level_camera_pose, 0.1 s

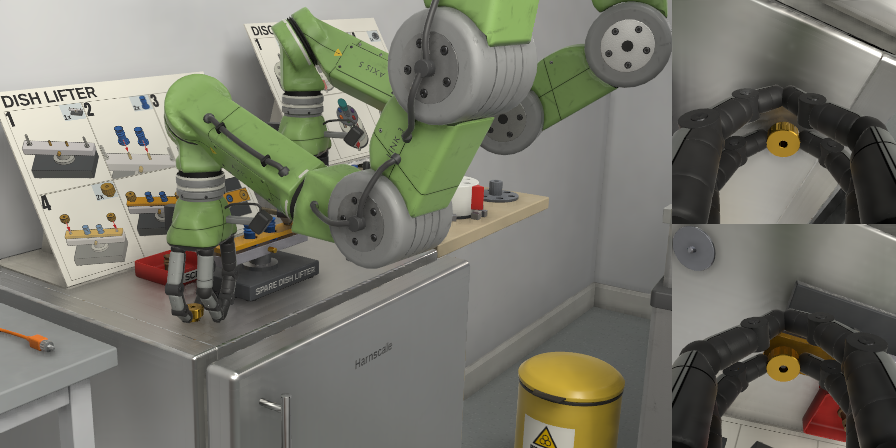R -46 333 1259, 0 100 0, -30 0 -95, 0, tips 18 -5 145, 18 5 146, -18 16 146, -18 -18 146. L -163 405 1052, 0 100 0, -30 1 -95, 0, tips 18 4 145, 18 -6 146, -18 -17 146, -18 17 146. Base. Camera 422, 0 27 96, 100 -1 0
R488583565500600500470500405000t500500500i500500500m500500500r500500500 L459601513500600500470501405000t500500500i500500500m500500500r500500500 B500500500

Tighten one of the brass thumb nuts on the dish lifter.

R488583564500600500442500419000t500516491i500475486m500473488r500525489 Lt500485492i500523487m500525489r500475489
